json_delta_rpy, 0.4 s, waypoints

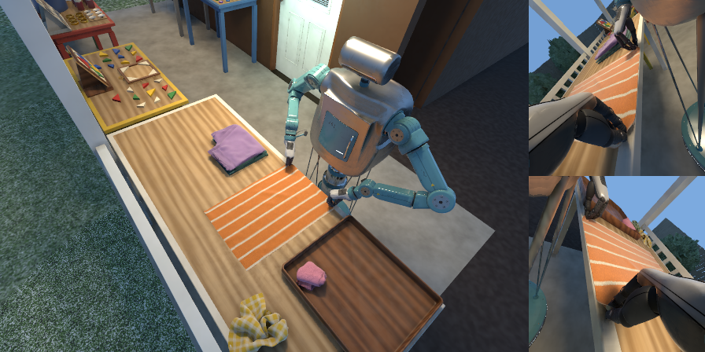R 243 -172 816, 2 2 -100, 71 70 3, 0, tips 15 38 125, 20 51 126, 4 51 126. L 237 170 816, 2 -3 -100, -62 78 -3, 0, tips 15 -42 125, 22 -54 125, 4 -49 126. Base. Camera 1022 558 1970, -41 -49 -77, -80 60 4

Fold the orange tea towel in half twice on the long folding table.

{"right": {"position": {"x": -0.5, "y": 0.0, "z": 0.0}, "rotation": {"roll": -0.2, "pitch": 0.3, "yaw": 0.0}, "thumb": {"thumb_x": 3.4, "thumb_y": 28.3, "thumb_z": -12.9}, "index": {"index_x": -1.2, "index_y": -19.4, "index_z": -9.3}, "middle": {"middle_x": 0.7, "middle_y": -10.7, "middle_z": -5.9}}, "left": {"position": {"x": 0.0, "y": 0.1, "z": -0.1}, "grip": 0.01, "thumb": {"thumb_x": 2.8, "thumb_y": -24.6, "thumb_z": -11.2}, "index": {"index_x": -1.3, "index_y": 16.4, "index_z": -6.7}, "middle": {"middle_x": 1.1, "middle_y": 9.7, "middle_z": -4.7}}, "base": {"forward": -0.1, "left": 0.0, "turn_left": 0.0}}
